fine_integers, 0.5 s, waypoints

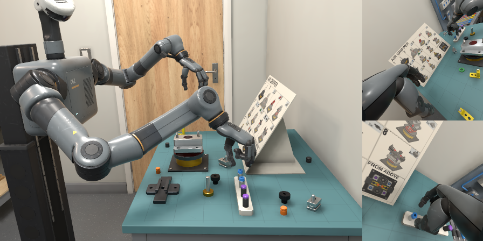R 678 -193 75, 0 -1 -100, 96 -27 0, 16, tips 17 24 123, 26 69 125, 6 44 75, -13 41 67. L 515 292 224, 0 -1 -100, -90 43 0, 60, tips 17 -8 124, 27 -84 125, 6 -85 125, -16 -85 121. Base. Camera 595 -1046 467, -10 95 -28, 99 9 -6
67791,-19295,7504,25006,18934,-81,1592,1710,2397,12336,2553,6916,12511,560,4363,7507,-1314,4070,6712,51526,29165,22361,16769,-26521,65,5953,1689,-847,12407,2698,-8443,12482,560,-8456,12487,-1598,-8471,12090,0,0,0

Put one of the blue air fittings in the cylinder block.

67645,-19014,4998,24925,19040,-86,1624,1710,2367,12379,2619,6932,12517,560,4365,7520,-1316,4070,6723,51548,29145,22207,16818,-26492,77,5912,1684,-877,12407,2748,-8516,12480,560,-8530,12488,-1647,-8510,12088,0,0,-2
